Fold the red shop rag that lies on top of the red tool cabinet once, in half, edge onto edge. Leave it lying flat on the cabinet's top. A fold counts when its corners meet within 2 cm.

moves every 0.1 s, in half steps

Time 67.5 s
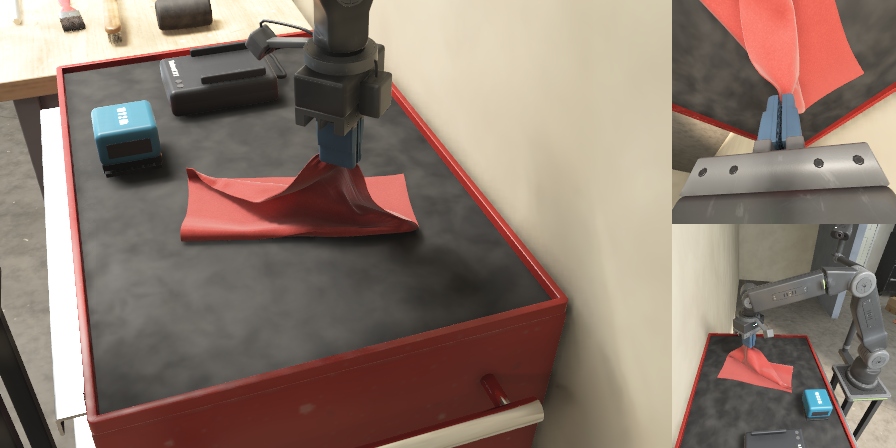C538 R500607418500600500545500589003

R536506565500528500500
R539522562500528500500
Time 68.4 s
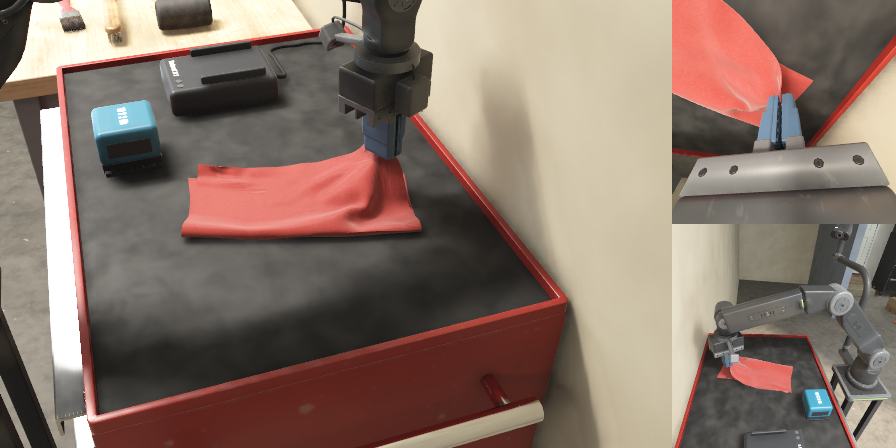C538 R512617435500600500569500572003

hold
hold
R505518509
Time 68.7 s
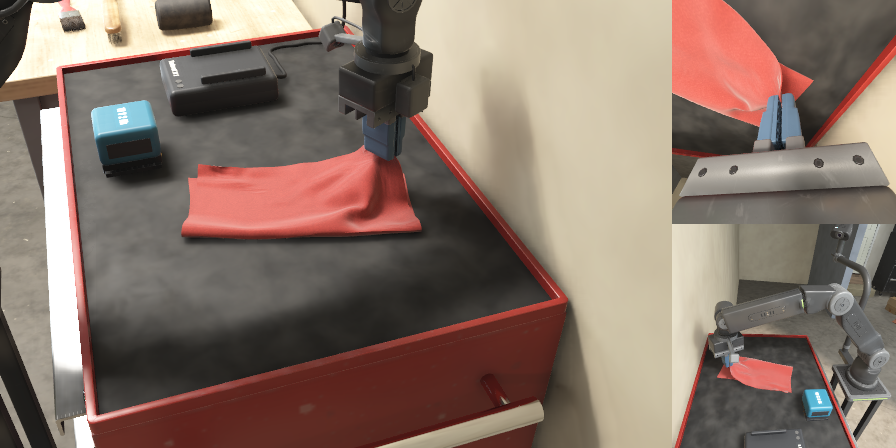C538 R512617435500600500569500572003

R511538515
R509546513
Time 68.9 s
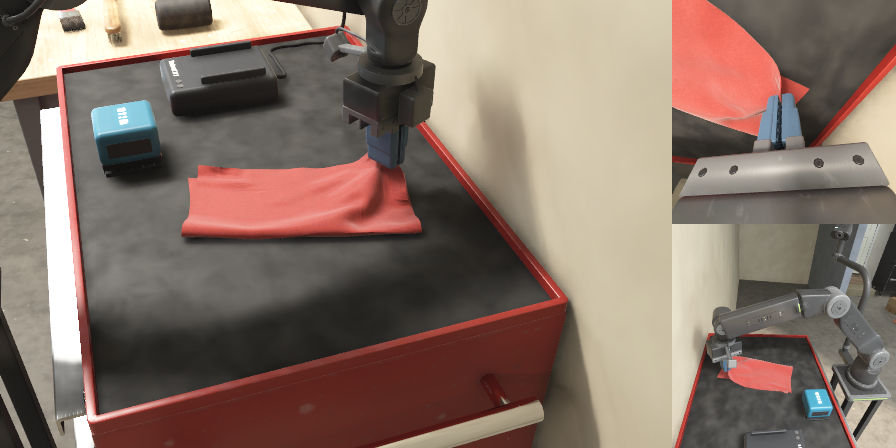C538 R513622437500600500569500572003

R505542506500500500526
R503530503
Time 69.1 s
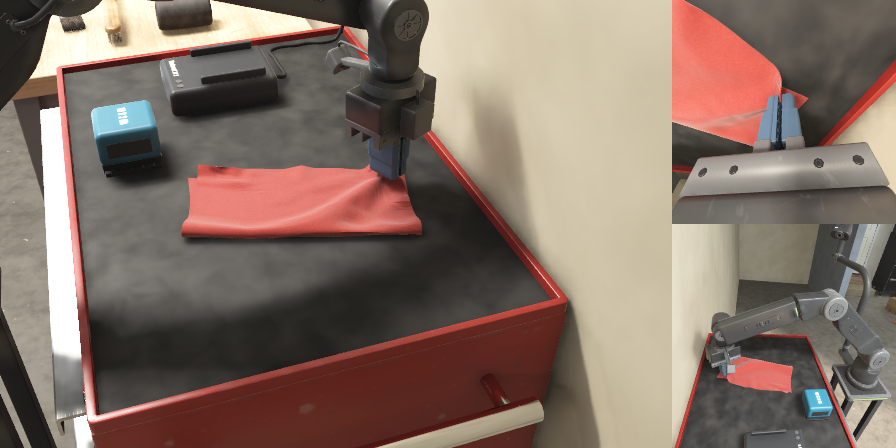C538 R513627437500600500569501572003

R500518500
hold
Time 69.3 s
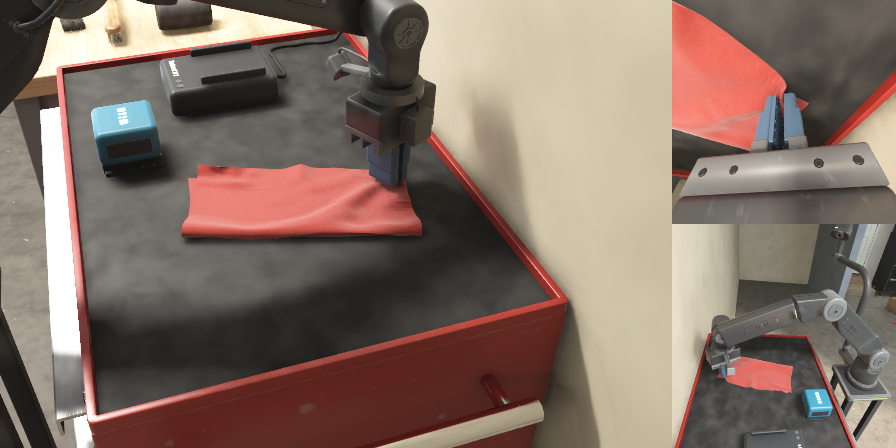C538 R513628437500600500569500572011

hold
hold
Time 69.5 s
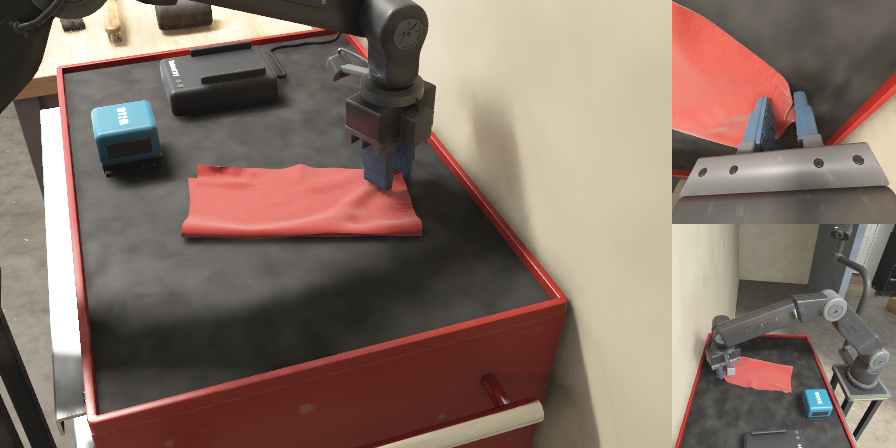C538 R513628437500600500569500572028

hold
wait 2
R508498509
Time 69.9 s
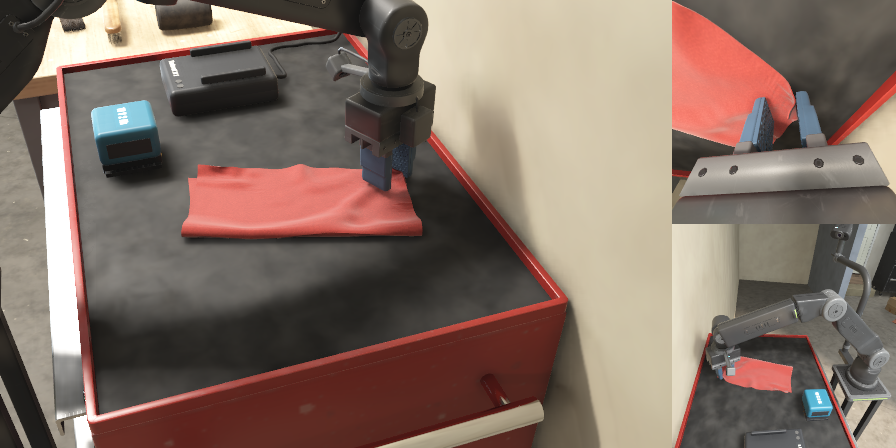C538 R513628437500600500569500572029

R516498518
R522500523
